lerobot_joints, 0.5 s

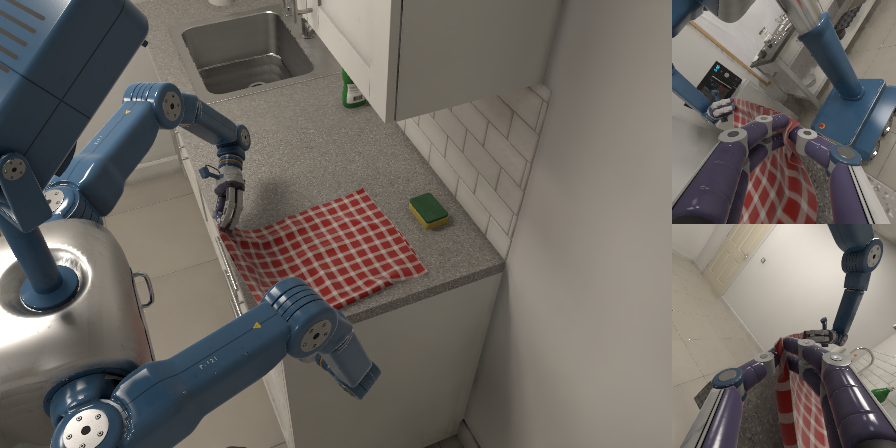R joints 96 -18 78 82 -94 -121, 414 113 996, -45 89 0, 60 31 74, 0, tips 0 -8 146, 12 5 147, -12 6 148. L joints 106 50 64 12 -100 -119, 390 399 999, -37 -85 -37, -49 51 -70, 0, tips 0 10 145, 12 -2 146, -12 -2 146. Torso joints 836. Camera 253 -686 2095, 25 65 -72, 93 -38 -2
{"right_j1.pos": 95.7, "right_j2.pos": -17.9, "right_j3.pos": 77.5, "right_j4.pos": 81.7, "right_j5.pos": -93.8, "right_j6.pos": -121.4, "right_grip.pos": 0, "right_thumb_x.pos": 0.0, "right_thumb_y.pos": -7.7, "right_thumb_z.pos": 145.9, "right_index_x.pos": 11.5, "right_index_y.pos": 5.4, "right_index_z.pos": 147.4, "right_middle_x.pos": -11.5, "right_middle_y.pos": 6.4, "right_middle_z.pos": 147.8, "left_j1.pos": 105.9, "left_j2.pos": 49.9, "left_j3.pos": 64.0, "left_j4.pos": 12.0, "left_j5.pos": -100.3, "left_j6.pos": -119.4, "left_grip.pos": 0, "left_thumb_x.pos": 0.0, "left_thumb_y.pos": 10.2, "left_thumb_z.pos": 144.6, "left_index_x.pos": 11.5, "left_index_y.pos": -2.5, "left_index_z.pos": 145.9, "left_middle_x.pos": -11.5, "left_middle_y.pos": -2.5, "left_middle_z.pos": 146.1, "t1.pos": 836.5}

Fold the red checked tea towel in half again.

{"right_j1.pos": 96.6, "right_j2.pos": -18.0, "right_j3.pos": 78.9, "right_j4.pos": 82.6, "right_j5.pos": -94.9, "right_j6.pos": -119.5, "right_grip.pos": 0, "right_thumb_x.pos": 0.0, "right_thumb_y.pos": 10.7, "right_thumb_z.pos": 136.4, "right_index_x.pos": 11.5, "right_index_y.pos": -9.7, "right_index_z.pos": 139.8, "right_middle_x.pos": -11.5, "right_middle_y.pos": -10.1, "right_middle_z.pos": 139.9, "left_j1.pos": 105.3, "left_j2.pos": 51.6, "left_j3.pos": 63.7, "left_j4.pos": 15.1, "left_j5.pos": -102.5, "left_j6.pos": -116.6, "left_grip.pos": 0, "left_thumb_x.pos": 0.0, "left_thumb_y.pos": -3.9, "left_thumb_z.pos": 137.9, "left_index_x.pos": 11.5, "left_index_y.pos": 8.2, "left_index_z.pos": 141.0, "left_middle_x.pos": -11.5, "left_middle_y.pos": 8.7, "left_middle_z.pos": 140.6, "t1.pos": 836.5}
